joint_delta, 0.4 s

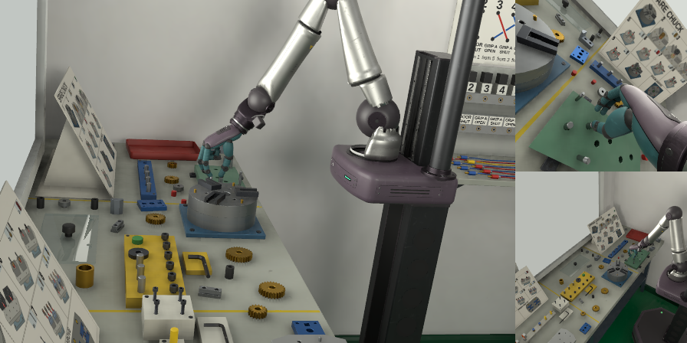R joints 26 28 1 126 117 16 -139, 460 -119 59, -1 0 -100, 100 0 -1, 17, tips 15 30 125, 24 62 125, 6 63 125, -10 40 66, -21 40 59. Torso joints 704. Base. Camera 830 1627 631, -26 -92 -30, -97 23 11

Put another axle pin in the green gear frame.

R544473548500428477566501t501499500i500500500m500499500r500500500l500500500
